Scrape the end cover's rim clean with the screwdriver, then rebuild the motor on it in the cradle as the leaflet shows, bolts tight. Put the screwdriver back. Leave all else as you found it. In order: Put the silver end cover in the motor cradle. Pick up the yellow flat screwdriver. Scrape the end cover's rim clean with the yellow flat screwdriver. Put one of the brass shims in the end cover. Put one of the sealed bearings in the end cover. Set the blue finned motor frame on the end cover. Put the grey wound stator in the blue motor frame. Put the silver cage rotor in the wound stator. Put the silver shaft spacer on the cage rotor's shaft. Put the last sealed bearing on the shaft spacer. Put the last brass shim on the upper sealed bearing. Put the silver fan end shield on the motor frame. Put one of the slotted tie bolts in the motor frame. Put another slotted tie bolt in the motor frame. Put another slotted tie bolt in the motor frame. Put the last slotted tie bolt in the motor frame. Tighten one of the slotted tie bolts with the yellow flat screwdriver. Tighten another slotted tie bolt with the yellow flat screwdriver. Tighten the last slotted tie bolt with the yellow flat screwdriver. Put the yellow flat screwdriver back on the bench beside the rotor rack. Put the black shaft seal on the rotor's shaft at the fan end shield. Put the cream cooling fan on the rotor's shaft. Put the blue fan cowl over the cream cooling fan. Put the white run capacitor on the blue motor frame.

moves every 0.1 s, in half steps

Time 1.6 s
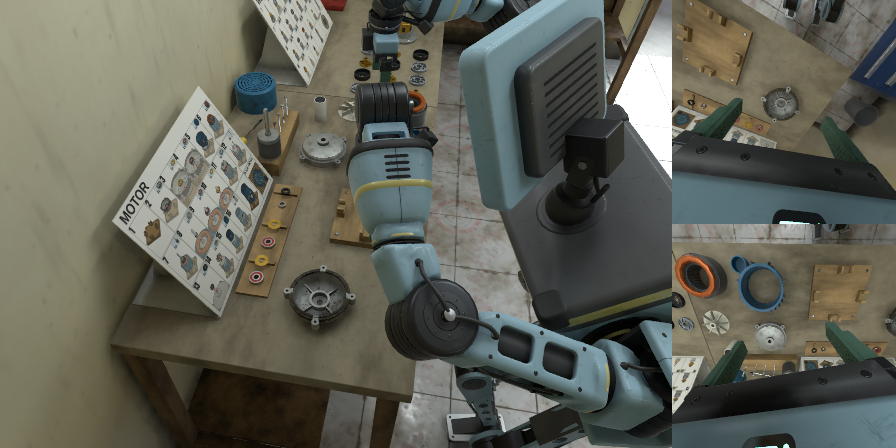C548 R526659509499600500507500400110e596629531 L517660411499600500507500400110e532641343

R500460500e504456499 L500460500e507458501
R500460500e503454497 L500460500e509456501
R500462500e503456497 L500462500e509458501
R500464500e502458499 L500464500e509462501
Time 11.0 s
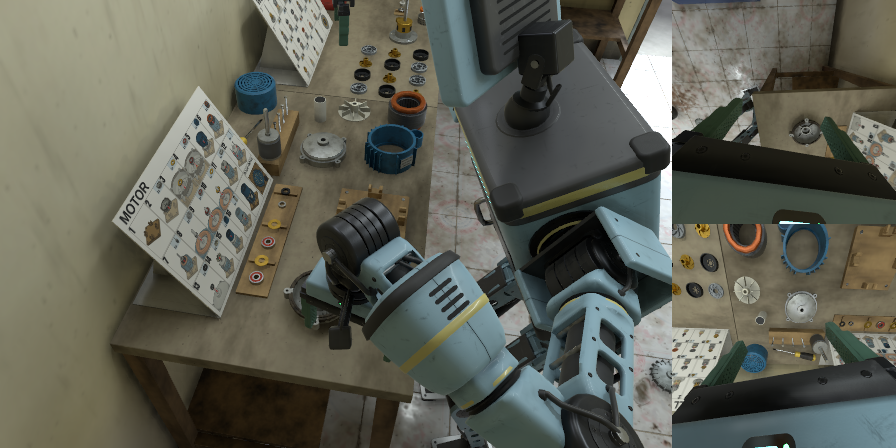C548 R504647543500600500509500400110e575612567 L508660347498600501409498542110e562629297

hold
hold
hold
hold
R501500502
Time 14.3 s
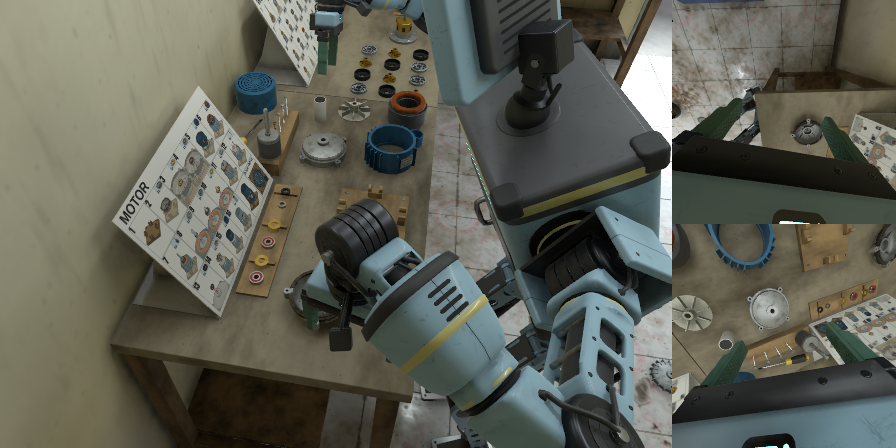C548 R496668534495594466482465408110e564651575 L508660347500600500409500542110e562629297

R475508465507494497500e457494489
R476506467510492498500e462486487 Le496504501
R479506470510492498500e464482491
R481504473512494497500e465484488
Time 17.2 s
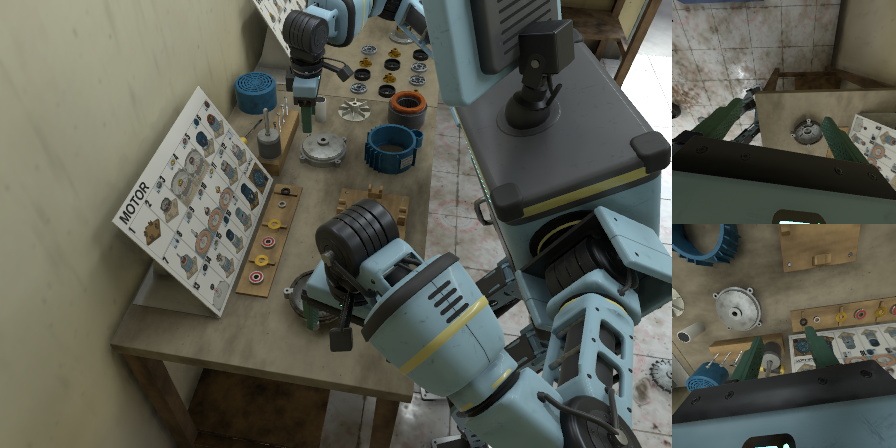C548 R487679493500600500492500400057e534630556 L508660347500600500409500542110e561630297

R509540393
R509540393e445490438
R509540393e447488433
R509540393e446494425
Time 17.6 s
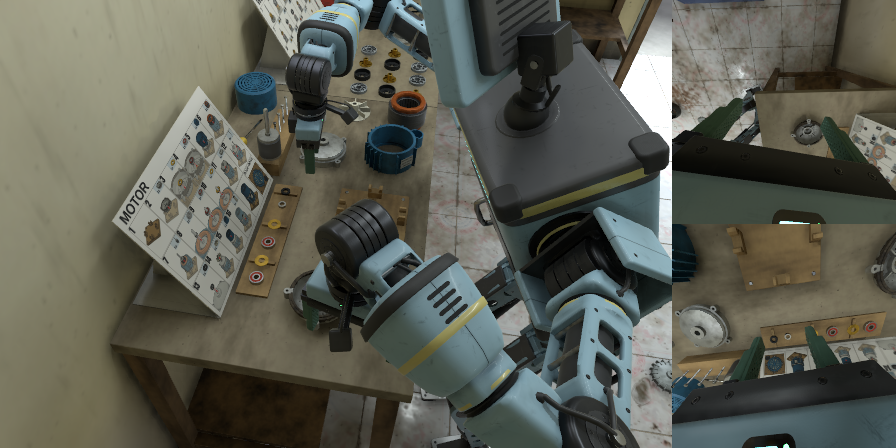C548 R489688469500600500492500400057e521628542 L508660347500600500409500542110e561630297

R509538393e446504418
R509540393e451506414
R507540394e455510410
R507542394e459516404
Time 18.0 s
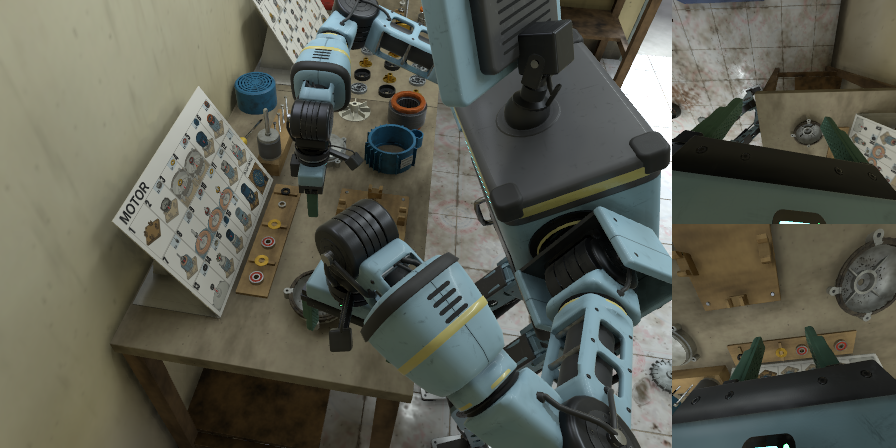C548 R491697446500600500492500400057e510629522 L508660347500600500409500542110e561630297

R506540392e466516399
R507540394e473516401
R507538394e481522400
R507538398e488524406
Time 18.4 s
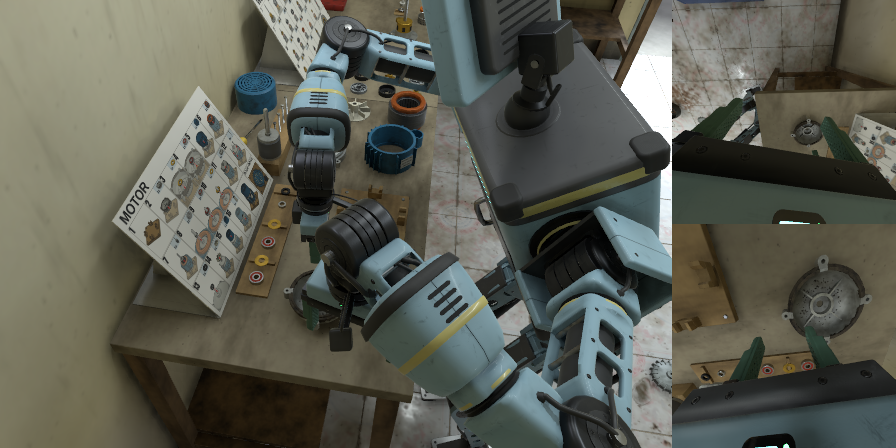C548 R493706422500600500492500400057e504633499 L508660347500600500409500542110e561630297

R506534407498500501500e495524412
R503526428e500520429
R501516450
R501510476
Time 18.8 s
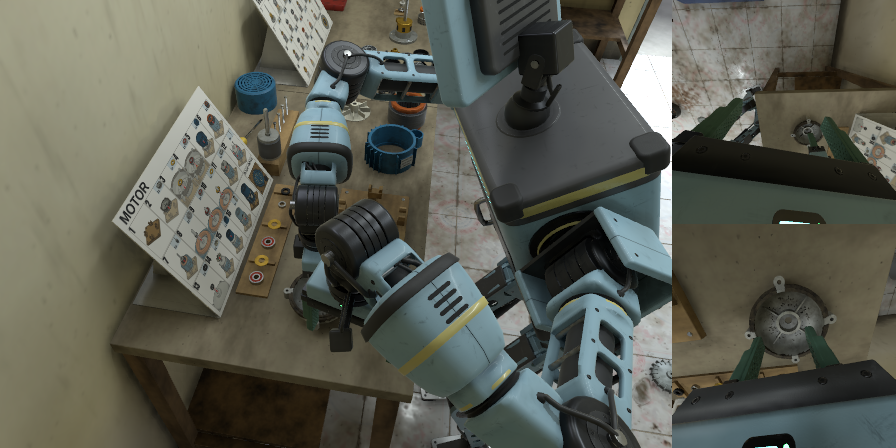C548 R494711408500600500492500400057e504638483 L508660347500600500409500542110e561630297

hold
R500500500
hold
hold
R499516496
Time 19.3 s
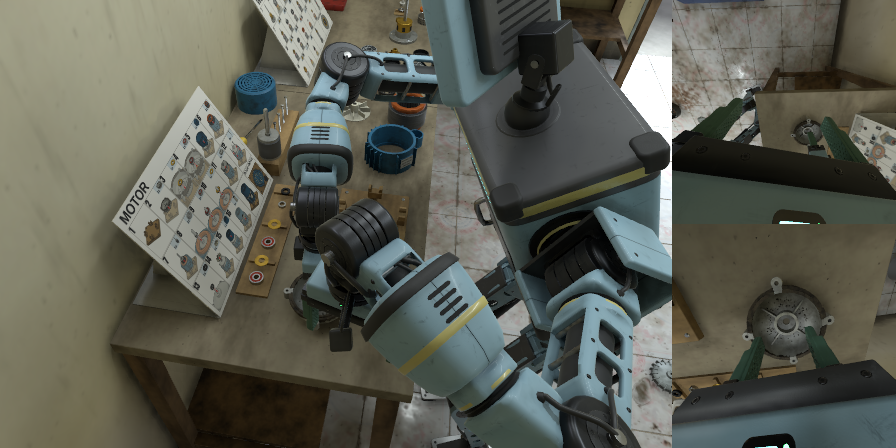C548 R494711408500600500492500400057e504638482 L508660347500600500409500542110e561630297

R500534494500502500500
R500550496500504500500
R497554497
R499548498
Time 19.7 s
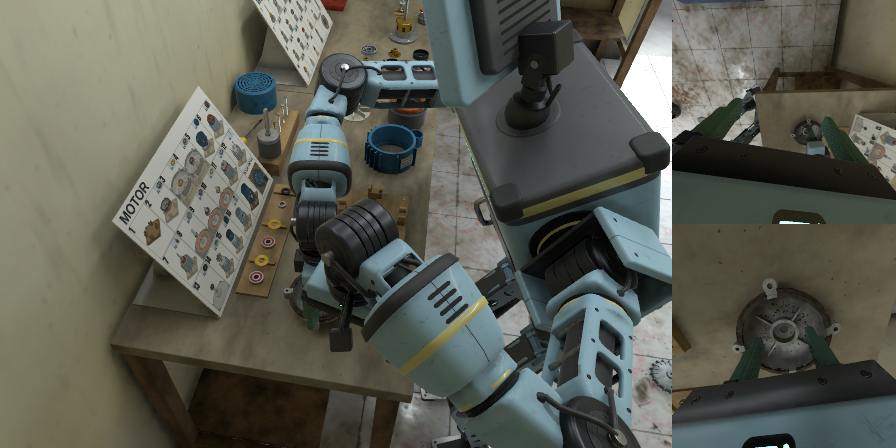C548 R494721406500600500490500401057e503644480 L508660347500600500409500542110e561630297

R500534500
R500518500e500504496
R500506500
hold
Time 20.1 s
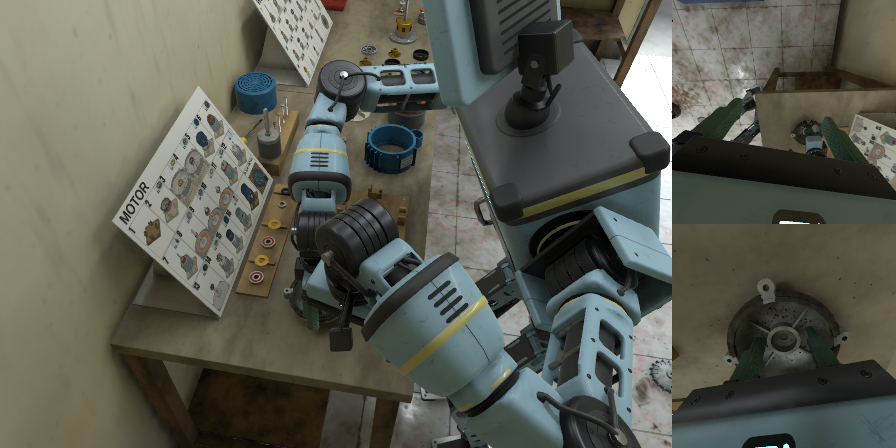C548 R494725406500600499490499401057e503646479 L508660347500600500409500542110e561630297

hold
hold
R500500500500500500460
R500500500500500500460
R500500500500500500460
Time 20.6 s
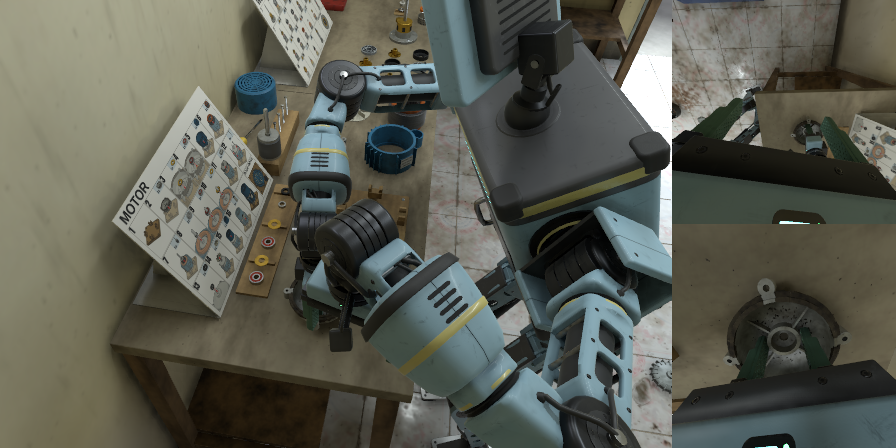C548 R494725406500600499490499401043e503646479 L508660347500600501409500542110e561630297

R500500500500500500490
R500500500500500500490
R500500500500500500490
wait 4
R500476500
R500448506
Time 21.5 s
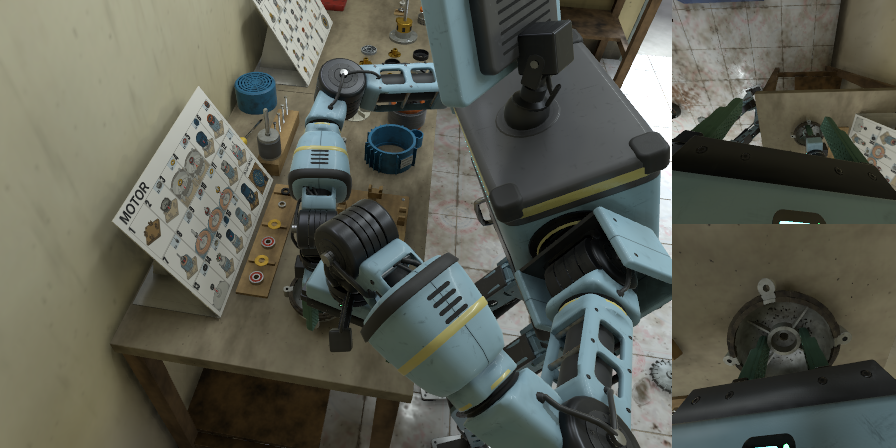C548 R494722407500600499490499401042e503645480 L508660347500600501409500542110e561630297

R510430530500502500500
R521430558e501448562
R528450586499502498500e503454589
R535478604499504498500e507468605
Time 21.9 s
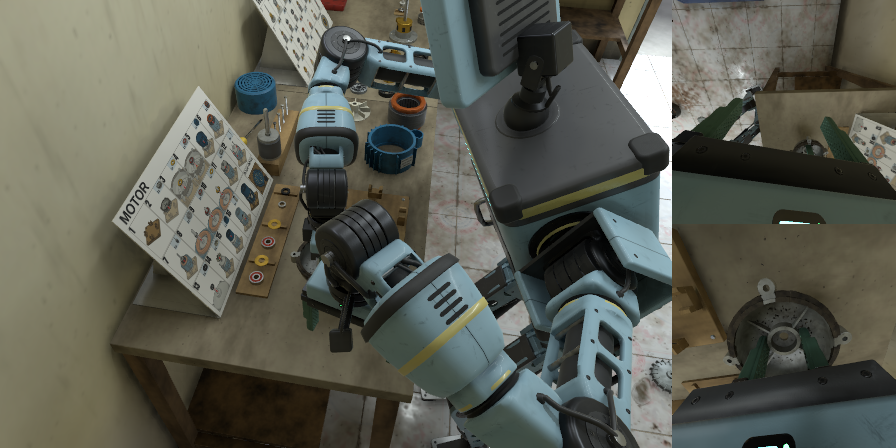C548 R499710421500600499488499401042e503635493 L508660347500600501409500542110e561630297

R537492614502504499500
R537496614502504499500
R539498614
R539498614502504499500e537490608
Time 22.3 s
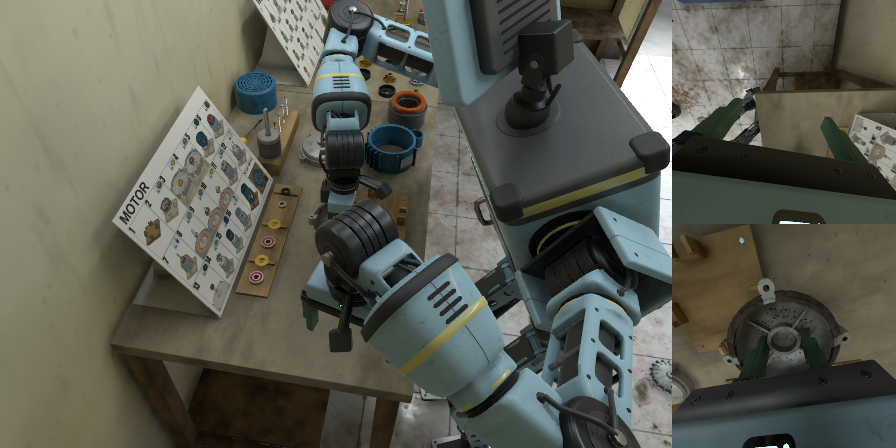C548 R507709446500600499486499401042e507633517 L508660347500600501409500542110e561630297

R539500609e544494603
R536500600499502498500e549502597
R529502579499502498500
R520500555
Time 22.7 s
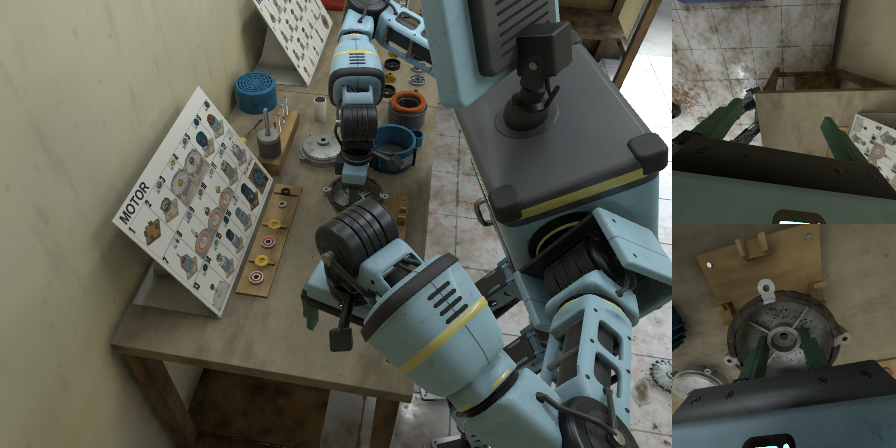C548 R513709466500600499484498401042e517633539 L508660347500600501409500542110e561630297

R511500528
hold
hold
R500498500
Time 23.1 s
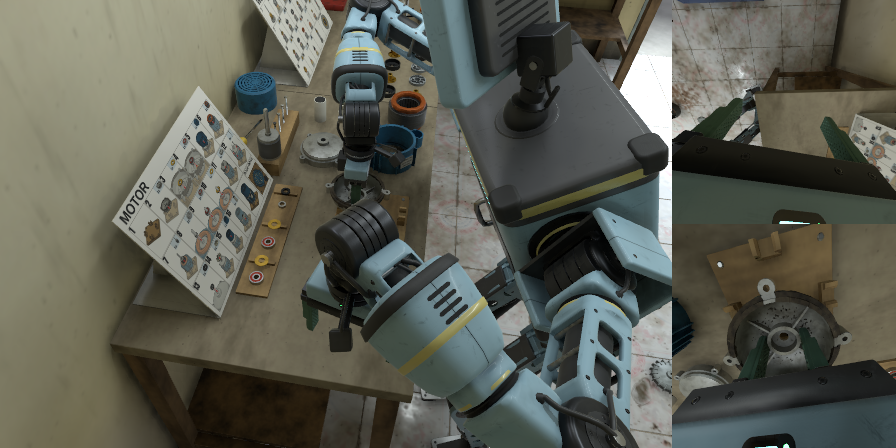C548 R514710468500600499484499401042e519633542 L508660347500600501409500542110e561630297

hold
hold
hold
R521502494500502500500
R543506489
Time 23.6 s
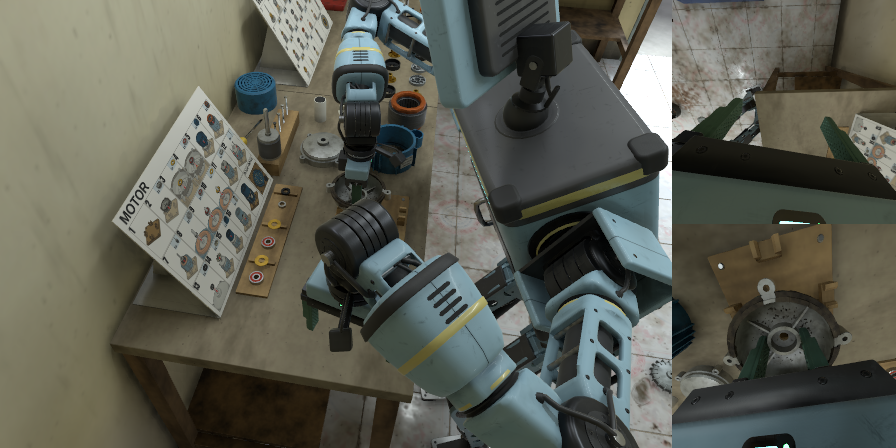C548 R516710467500600499483499401042e519633542 L508660347500600500409500542110e561630297

R543512489
R529518491
R516524496
R504522500
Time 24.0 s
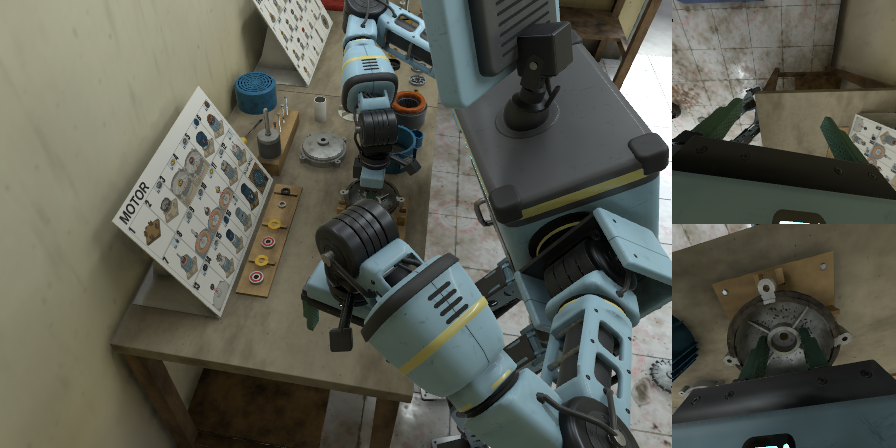C548 R523714465500600499483499401042e517635539 L508660347500600501409500542110e561630297

R500512500
hold
L502500499
hold
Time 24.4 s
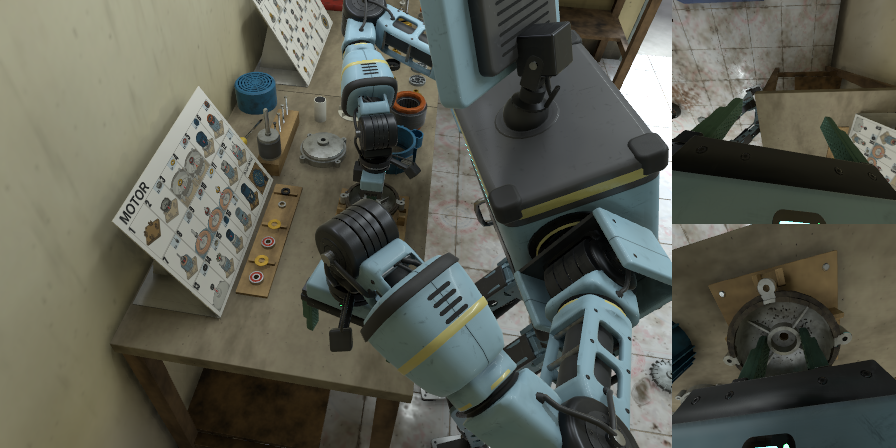C548 R523716465500600499483499401042e516636539 L508660347500600500409500542110e561630297

hold
hold
R500516500
R500530500e493512488
R500530500
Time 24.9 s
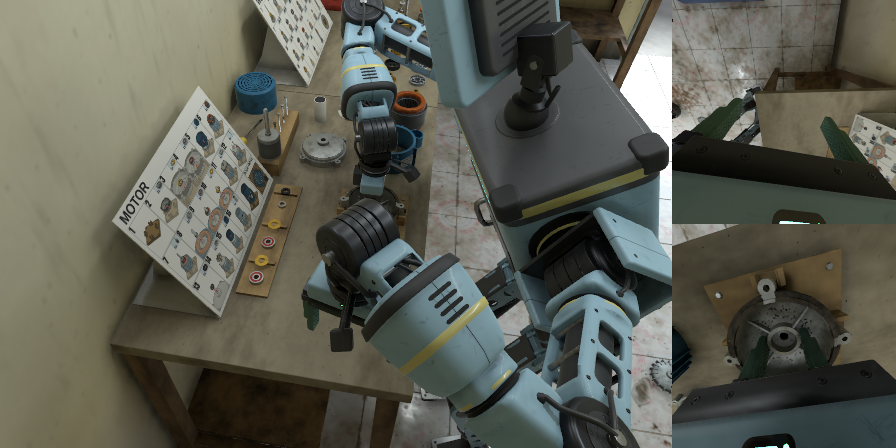C548 R523719466500600499483499401042e515638538 L508660347500600500409500542110e561630297

R500520500
R501512502
hold
hold
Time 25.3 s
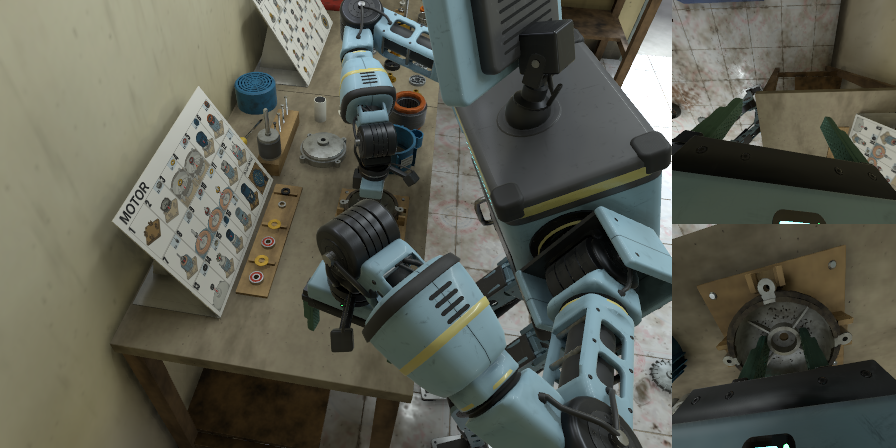C548 R523721465500600499483499401042e515639538 L508660347500600501409500542110e562630297

hold
R501510502502500499514
R501510502502500499508
R500508500500500500500
hold
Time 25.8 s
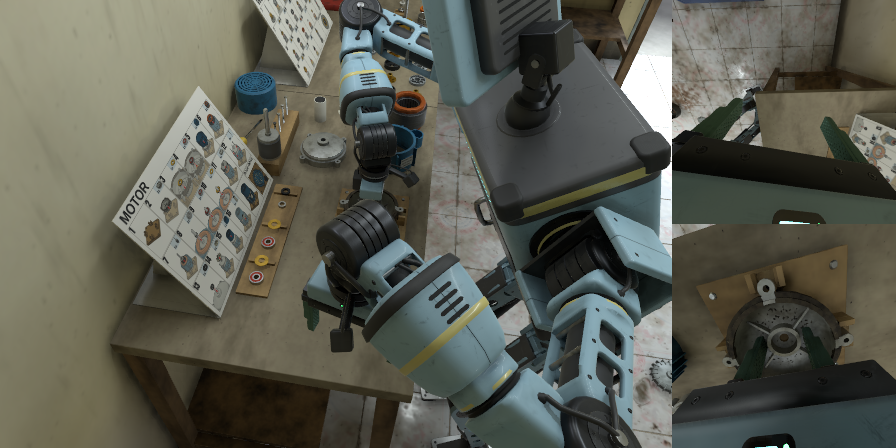C548 R523721465500600500483500401050e515639537 L508660347500600501409500542110e562630297

R501492502
R503468501
R499434503498496501500
R492406507500486500500
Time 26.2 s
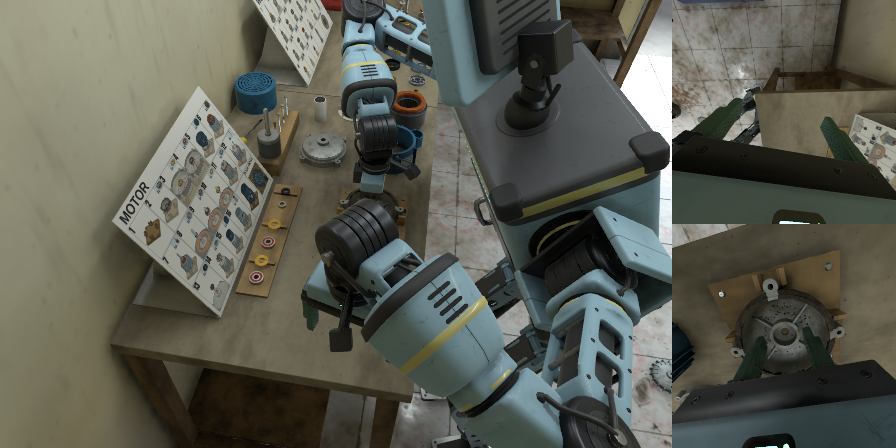C548 R523714466500600499484499401050e517635539 L508660347500600501409500542110e562630297

R478406530500476500500e548456543
R458426562500470500500e565476566
R444452585500466500500
R437476594502462499500
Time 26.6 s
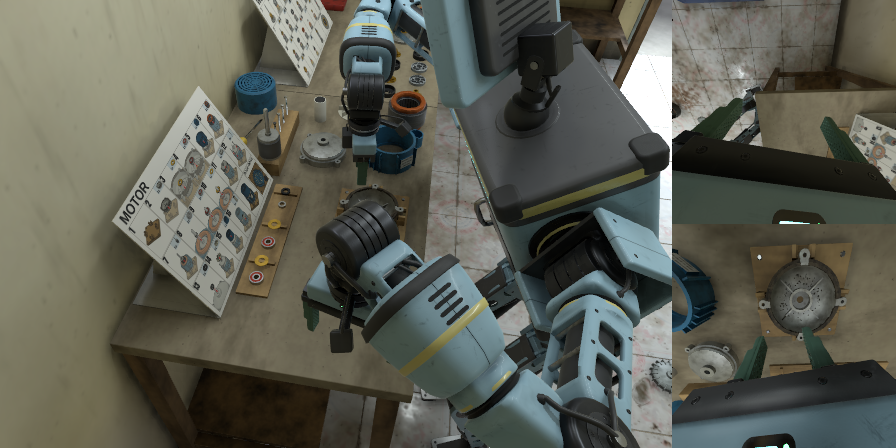C548 R515698478500600499506499400050e530630553 L508660347500600501409500542110e561630297

R431492597502462499500
R428502595502464499500
R425504593501464502500e539524534
R420504590501462502500e525512518
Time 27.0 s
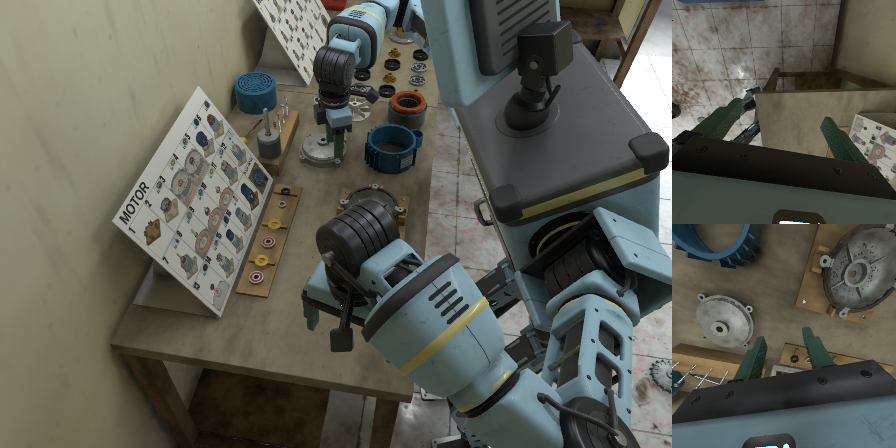C548 R499697498500600499533499406050e541637563 L508660347500600501409500542110e562630297

R413502584503462501500
R406502578503464501500
R402500572503464501500
R398502567503462501500
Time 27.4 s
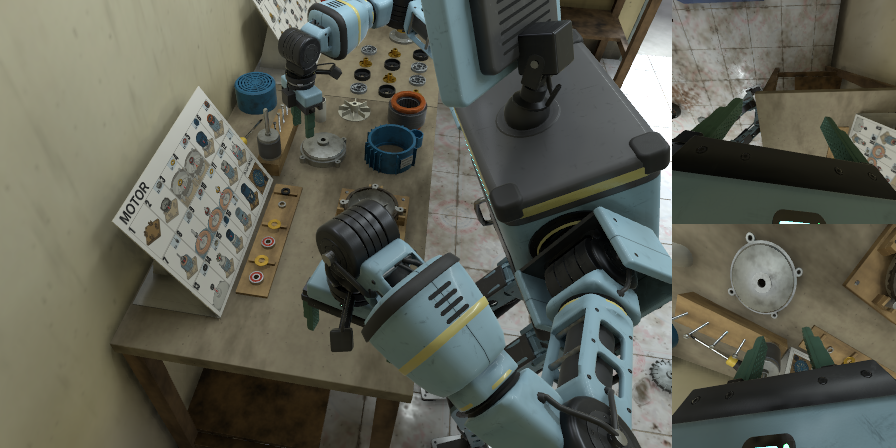C548 R479697515500600499558499419050e539639563 L508660347500600500409500542110e562630297

R393502560503462501500
R390502555501464502500e445492455
R395504551501464502500
R402510546503466501500
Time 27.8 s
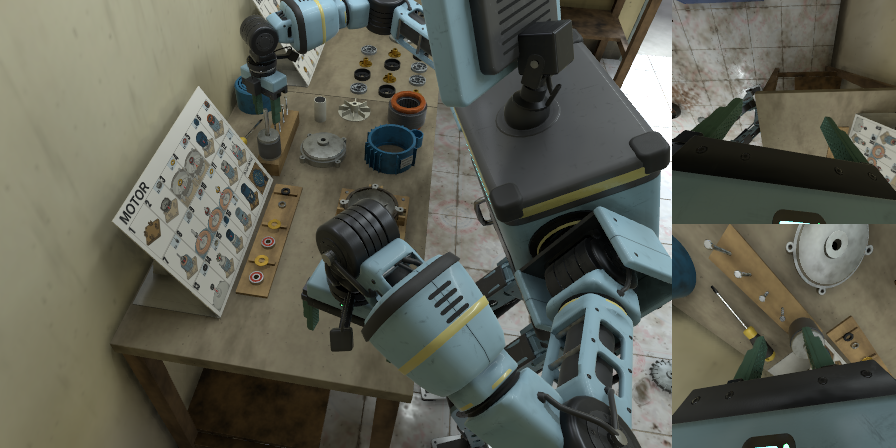C548 R456697528501600499579499438050e528638554 L508660347500600500409500542110e562630297

R411522540503468501500
R425548532501468502500
R442572523501470502500
R467574513503476503500
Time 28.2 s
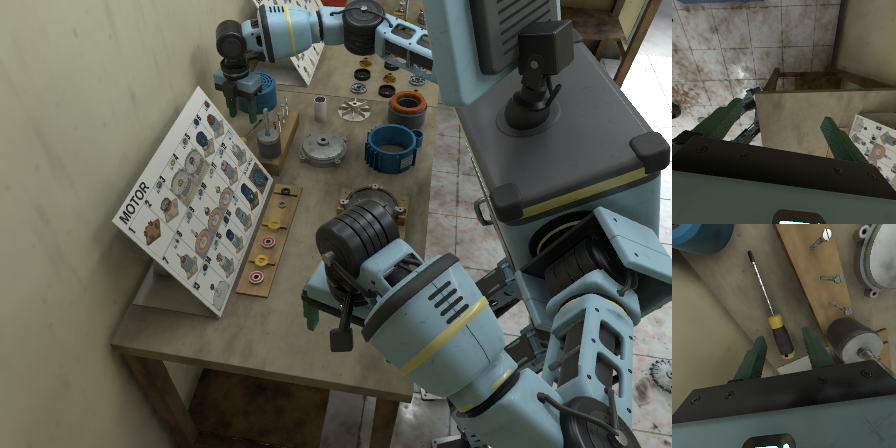C548 R440706535501600499591498459050e516646541 L508660347500600500409500542110e562630297

R485556506503482503500
R496530501
hold
R499502498500500500500
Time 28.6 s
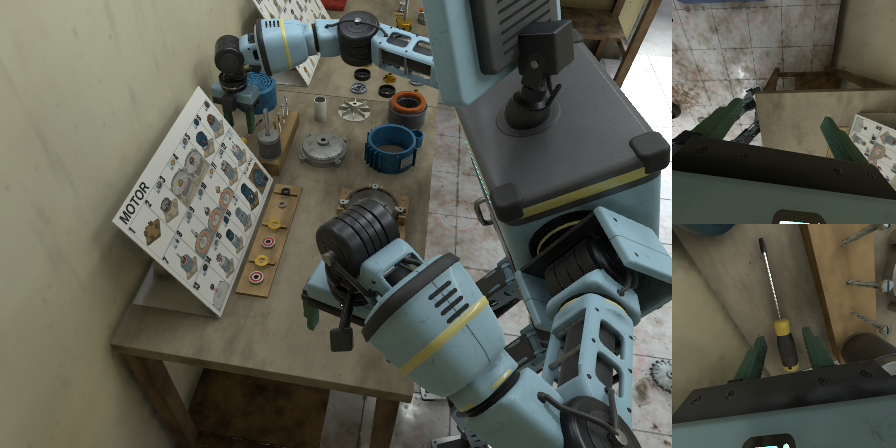C548 R438713536500600500594500466050e514650539 L508660347500600500409500542110e562630297

hold
hold
hold
R496528500500502500496
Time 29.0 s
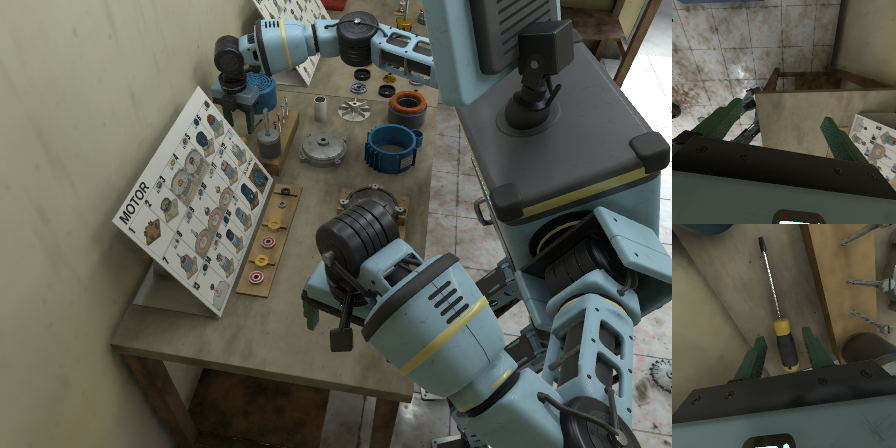C548 R438714536500600500594500466050e514650539 L508660347500600501409500542110e562630297

R491556499500504500500
R493564499e491528482
R496552500e492522486
R501530502e498512494
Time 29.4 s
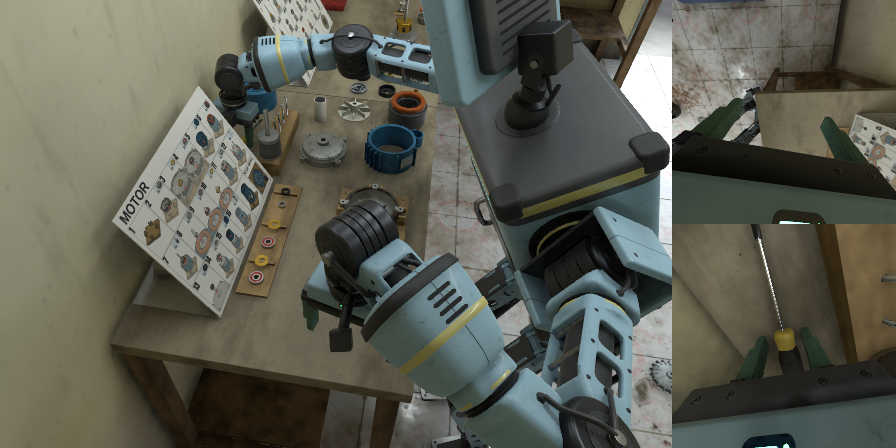C548 R437727536501600500594499465046e512656535 L508660347500600500409500542110e562630297

hold
hold
hold
hold
R500500500500500500460
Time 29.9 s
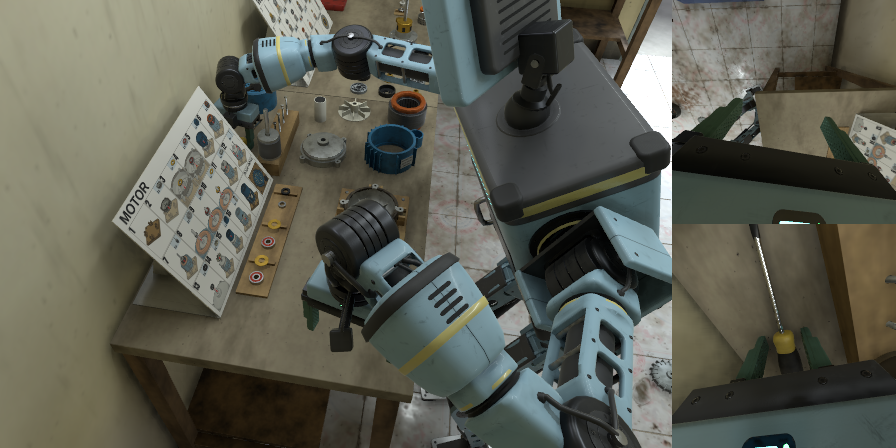C548 R437727536500600500594500465046e512656535 L508660347500600500409500542110e562630297

R500500500500500500460
R500500500500500500460
R500500500500500500469
hold
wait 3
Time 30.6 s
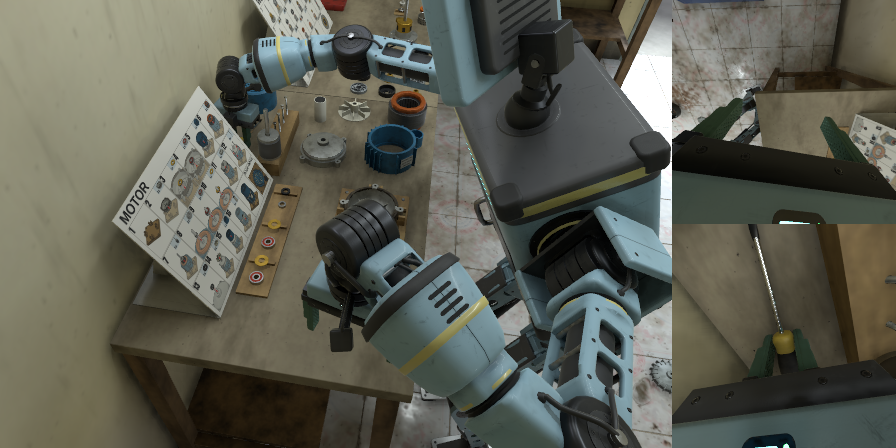C548 R437727536500600500594500465026e512656535 L508660347500600501409500542110e562630297

R502474499 L500500500500500500460
R504446499 L500500500500500500460
R508416503 L500500500500500500460
R514400507 L500500500500500500460
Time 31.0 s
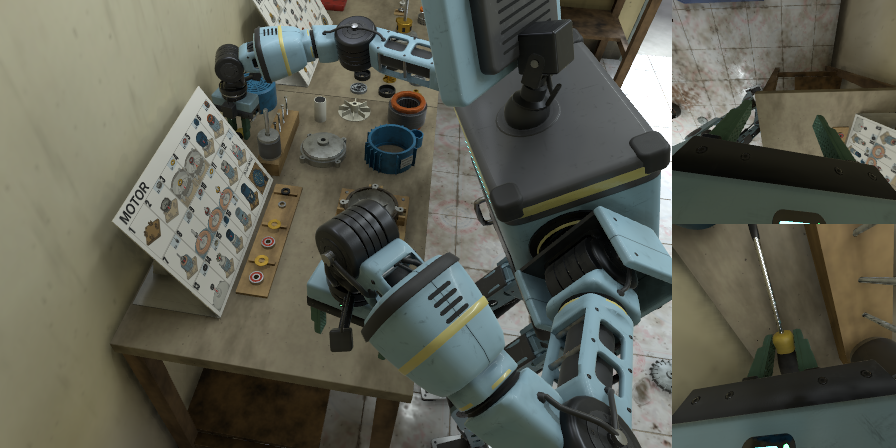C548 R438716536500600500594500465026e514651538 L508660347500600501409500542079e562630297

R519390514 L500500500500500500473
R523390519e524442523
R531390513
R544394502
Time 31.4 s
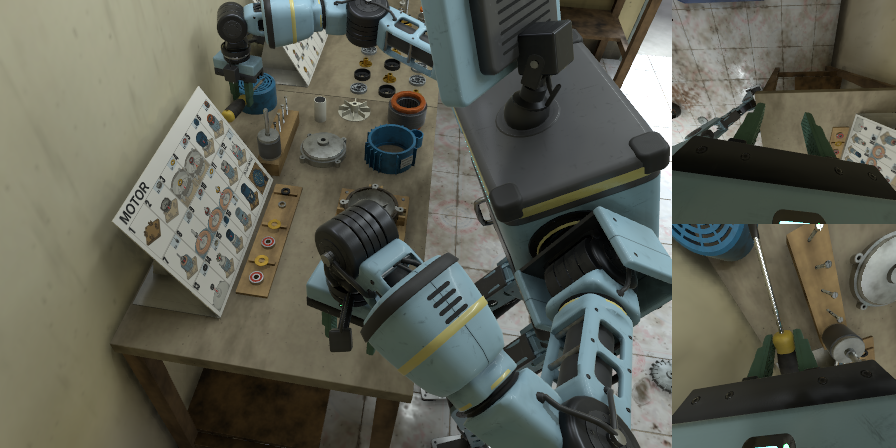C548 R443692539500600500594500465026e520638544 L508660347500600501409500542052e561630297

R561408484496496501500
R574422468493490503500
R579434451481482507500
R582446435471474509500e572500557
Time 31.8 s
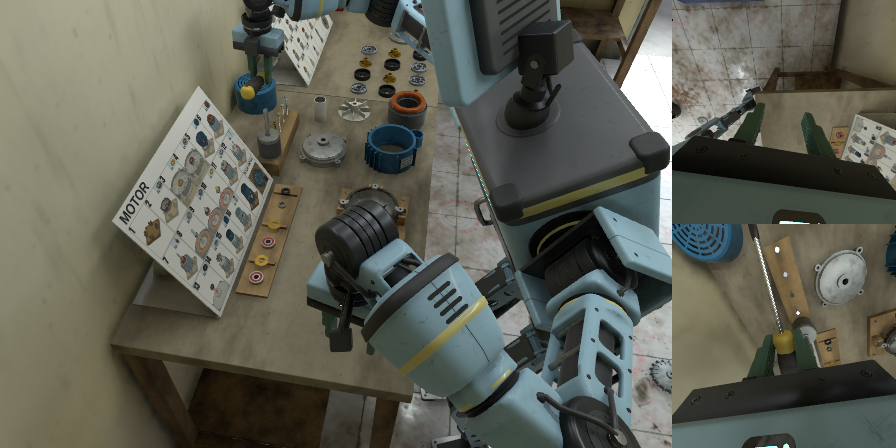C548 R458674533496600493596502472026e533633557 L508660347500600501409500542052e561630297

R578458419465472510500e562506546
R569468403463474510500e549516536
R558480391461476509500e531518524 L500500500
R546488383458478508500e517520515
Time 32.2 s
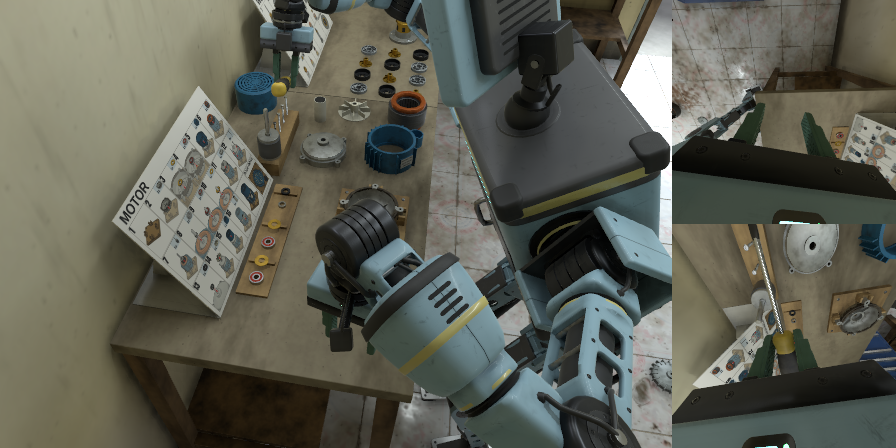C548 R473667513492594466599505490026e544635565 L508660347500600501409500542052e561630297

R534496376457482506500e506522509
R527502375455484505500e499516503 L500500504500502500500
R520506373455486505500 L493496526500512500500
R517508375454488503500 L485492553500524500500
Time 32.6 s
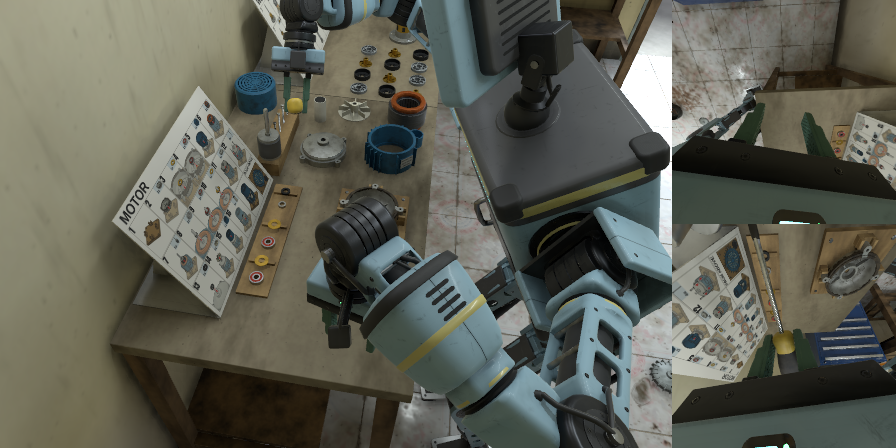C548 R480667486494578438600508501026e543639566 L508660349500600501411500545052e560629298

R512510374453490502500 L475486583500536500500e444472544
R508514376452492500500 L471482604500544500500e432464562
R507514379454494497500 L468478614500548500500e427464575
R507512379454498497500 L468478618500550500500e426472584
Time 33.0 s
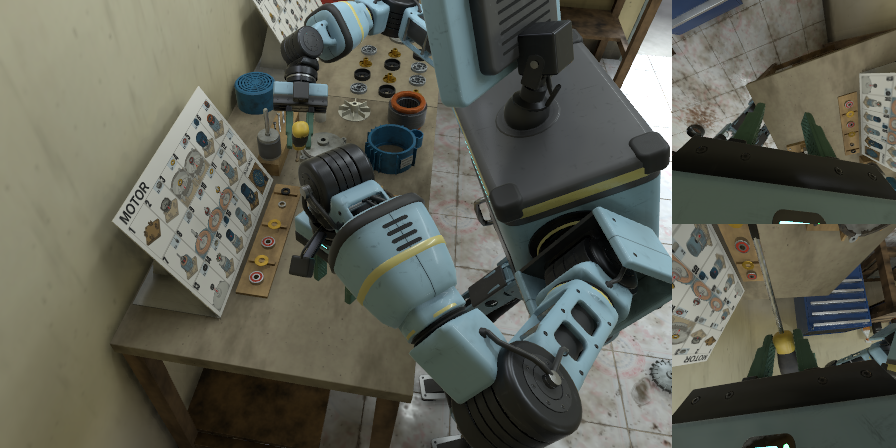C548 R483669459500553415600508505026e536645562 L502656370500600500429500571052e545623311

R507510379453500495500 L468480618500550500500e431476590
R506512381454500493500 L469482616500550500500e438480594
R506512386458502491500e449586449 L469480616503550501500e445482600
R506510396462504491500e459604445 L469480616503550501500e452486606
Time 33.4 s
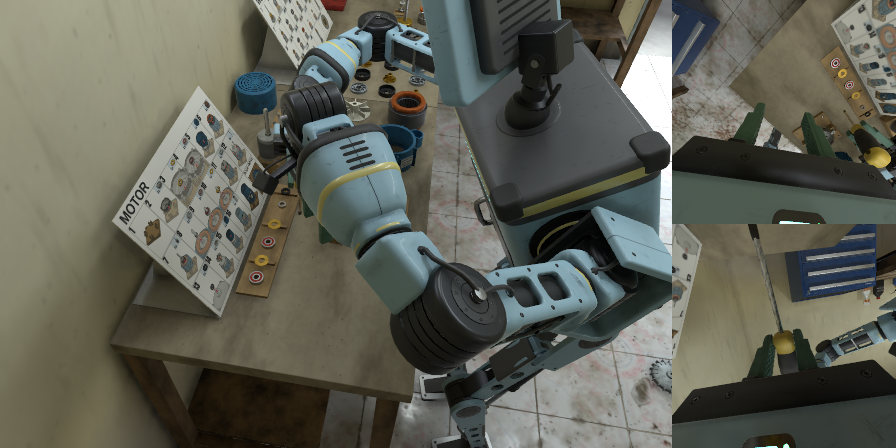C548 R485671433502523403600505504026e525658552 L494651396501600500461500592052e531618332

R506508418468504491500e472596451 L469482611501550502500e461486608
R503506443478504494500e484574459 L471484604501546502500e477476604
R501502470488502496500 L475486583501536502500e489478586
L484488558501524502500e493488563
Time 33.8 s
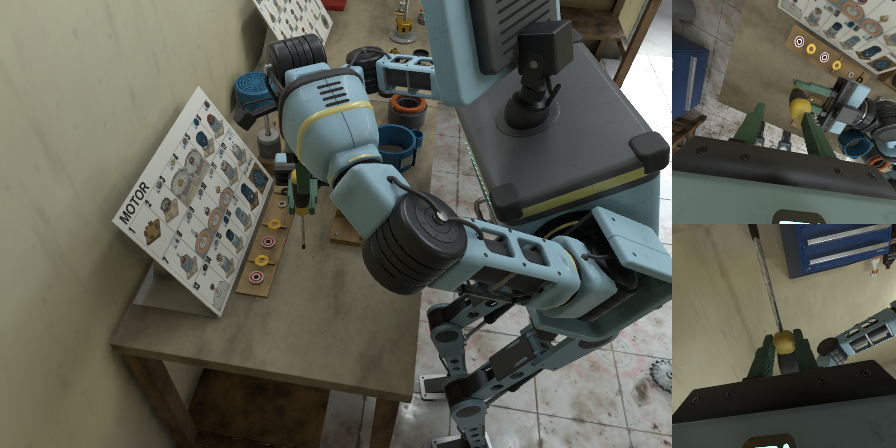C548 R486672420501506400600500501026e520674544 L488648418501600500495500600052e525614354

L492494529500512500500
L497496508
hold
hold
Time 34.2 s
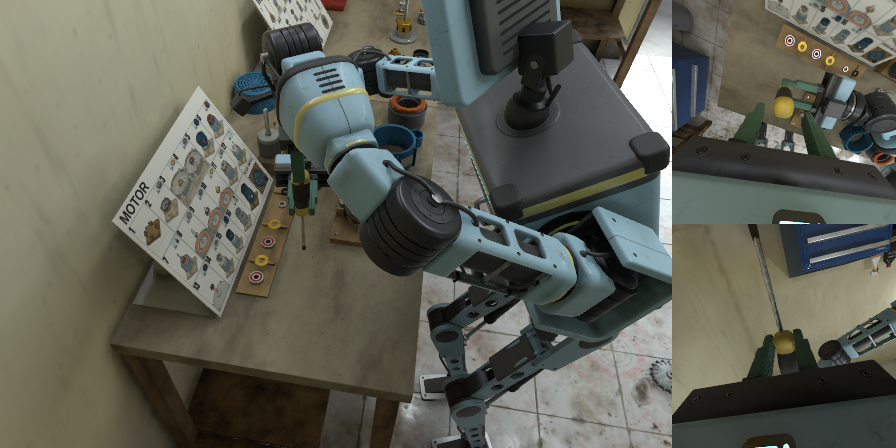C548 R486672420501506400600500501026e521674543 L487647422501600500500500600052e524613359

hold
hold
L498526501501500502500
L498554501503500501500
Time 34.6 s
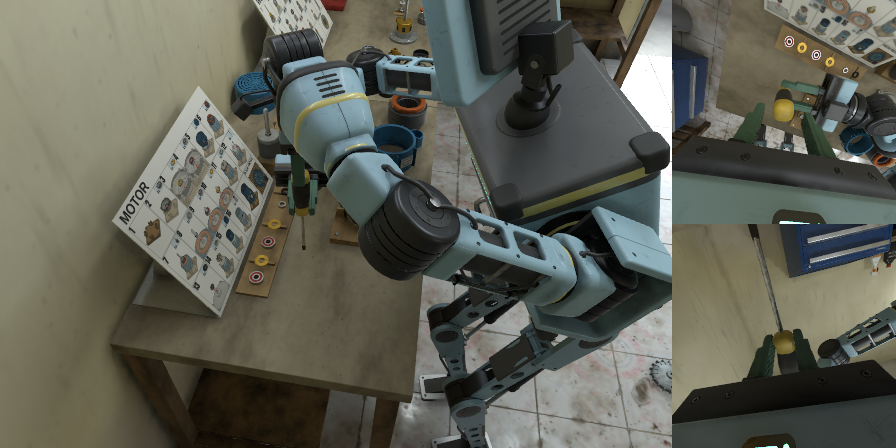C548 R486672420501506400600500501026e521674543 L487651422500600500500500600052e524614358

L497578499e487534477
L497588499e486538480
L500578500e488534486
L500554500e492524490
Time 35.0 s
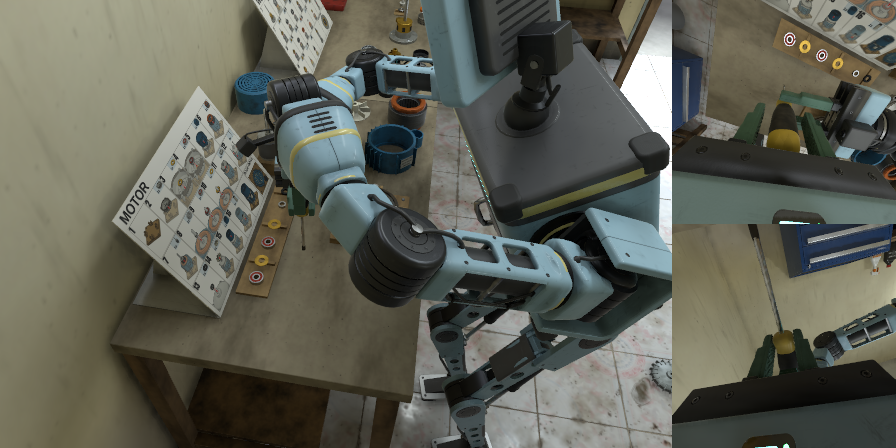C548 R486672420501506400600500501026e521674543 L486668422500600501500499600052e521622354

L501526502
L503508501
hold
L500500500
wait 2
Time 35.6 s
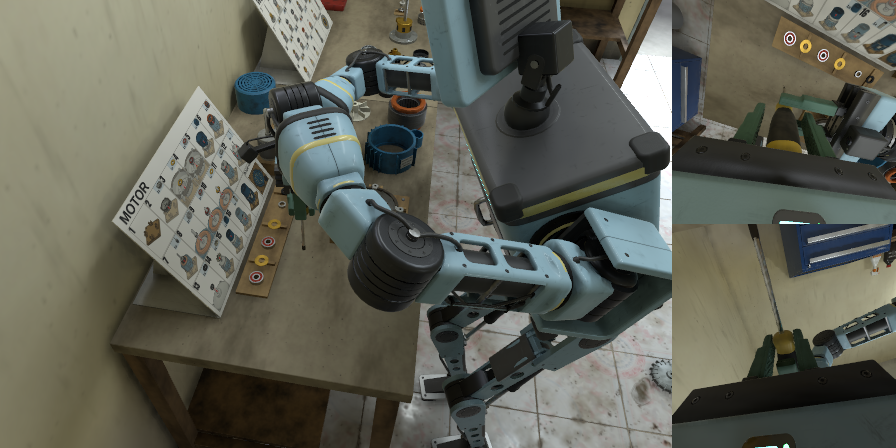C548 R486672420501506400600500501026e521674543 L487670422500600501500499600052e520624353

L500500500500500500460
L500500500500500500460
L500500500500500500460
L500500500500500500466
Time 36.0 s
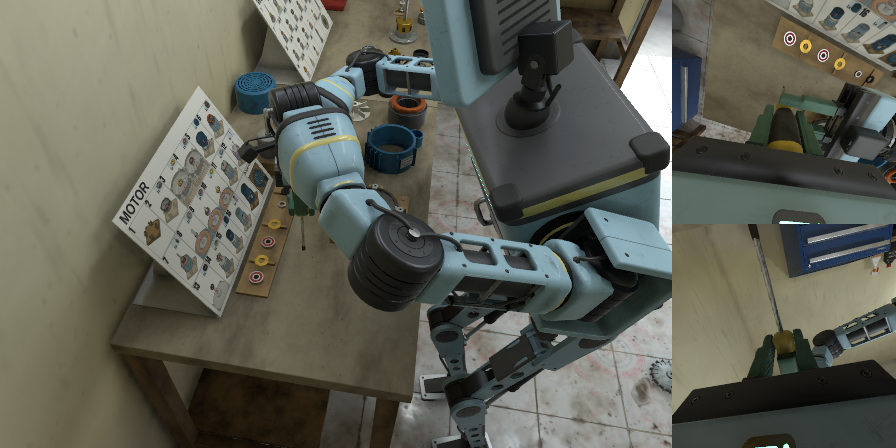C548 R486672420501506400600500501026e521674543 L487670422500600501500499600029e520624353

hold
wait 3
R500500500500500500524
hold
hold
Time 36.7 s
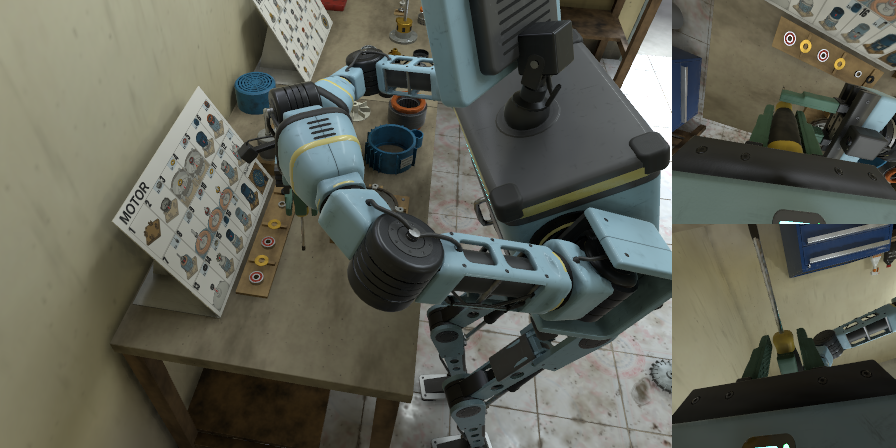C548 R486672420501506400600500501043e521674543 L486670422500600501500499600029e520624353

hold
hold
hold
R499500509
R500500526e517514517
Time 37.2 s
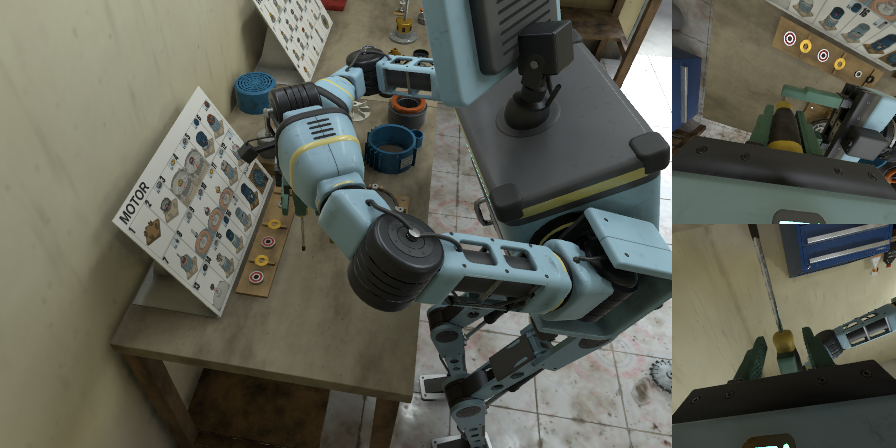C548 R486672420501506400600500501050e521674544 L486670422500600501500499600029e520624353

R501498545e530522527
R503498561e540522536
R510498578510492498500
R518504594531478496500
